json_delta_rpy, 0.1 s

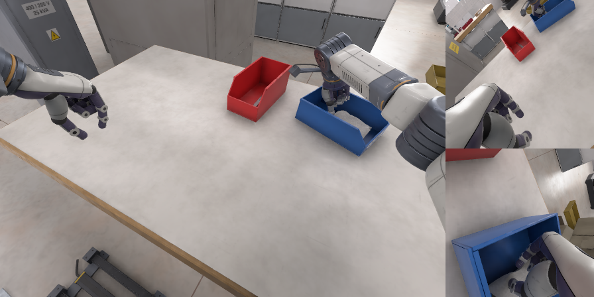R 726 -305 30, -39 -28 -88, 90 -33 -30, 10, tips 15 29 125, 15 64 126, 6 43 74, -10 40 66, -22 39 60. L 430 290 193, 0 0 -100, -83 56 0, 13, tips 15 -27 124, 15 -67 126, 6 -44 74, -10 -41 66, -22 -39 59. Base. Camera 129 6 482, 68 5 -73, 8 -100 0

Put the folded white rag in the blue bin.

{"right": {"position": {"x": 1.1, "y": 0.7, "z": 3.9}, "rotation": {"roll": 0.5, "pitch": -0.5, "yaw": 0.0}}}
